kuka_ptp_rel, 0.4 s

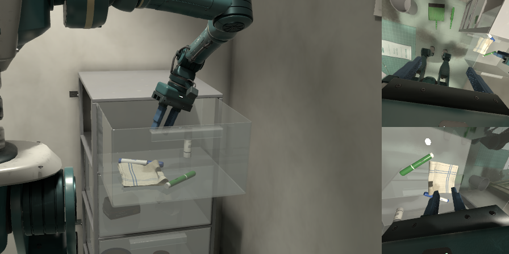R joints 42 79 -72 84 -69 61 151, 365 -447 146, 0 39 -92, -35 86 36, 29. L joints 116 5 -93 96 -64 87 -90, 347 -65 467, 0 0 -100, 0 -100 0, 110. Torso joints 434. Camera -919 -105 564, 91 -30 -29, -31 -95 4

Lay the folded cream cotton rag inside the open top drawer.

R: PTP_REL {A1 5.65, A2 5.87, A3 3.05, A4 15.00, A5 -12.85, A6 7.25, A7 4.84}
R: GRIP(32.5)
